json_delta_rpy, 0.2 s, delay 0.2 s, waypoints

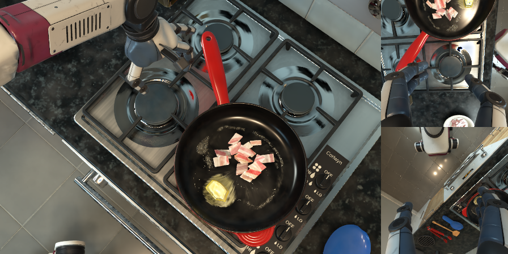R 455 66 318, 0 0 -100, 0 100 0, 126, tips 0 -75 145, 23 74 147, 0 74 147, -23 74 147. L 525 515 192, 16 -11 -98, -79 -61 -6, 74, tips 0 51 145, 23 -41 147, 0 -41 147, -23 -102 129. Camera 552 150 978, 2 30 -95, 100 -8 0

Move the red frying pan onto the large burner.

{"right": {"position": {"x": 0.1, "y": -0.3, "z": 0.0}, "rotation": {"roll": -0.1, "pitch": 0.1, "yaw": 0.0}}, "left": {"position": {"x": 84.5, "y": 25.6, "z": -36.3}, "rotation": {"roll": 1.1, "pitch": -5.8, "yaw": -24.1}, "grip": 0.46, "thumb": {"thumb_x": 0.0, "thumb_y": -9.0, "thumb_z": 0.2}, "index": {"index_x": 0.0, "index_y": 5.0, "index_z": 0.0}, "middle": {"middle_x": 0.0, "middle_y": 5.0, "middle_z": 0.0}, "ring": {"ring_x": 0.0, "ring_y": 0.0, "ring_z": 1.0}}}
